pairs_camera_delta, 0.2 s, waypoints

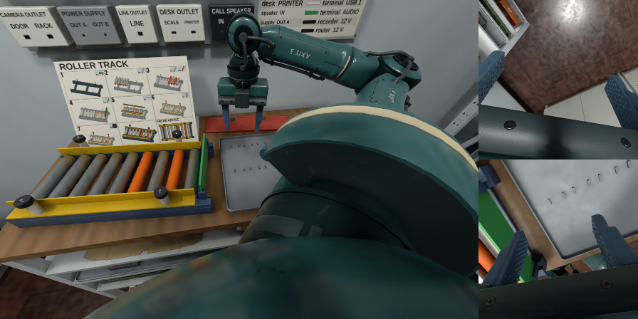R 8 -90 482, -1 71 70, 100 5 -4, 70. L -526 231 41, 0 71 71, -57 58 -58, 110. Base. Head -56 45. Camera 449, 0 -71 -71

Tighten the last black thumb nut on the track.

R: position x=+16 y=-11 z=+9 rotation rx=+0.2 ry=+0.2 rz=-0.2 | L: position x=+0 y=+0 z=+0 rotation rx=+0.0 ry=+0.0 rz=+0.0 | base forward=+0 left=+0 turn_left=+0.0 | head pan=+0.2 tilt=+0.0
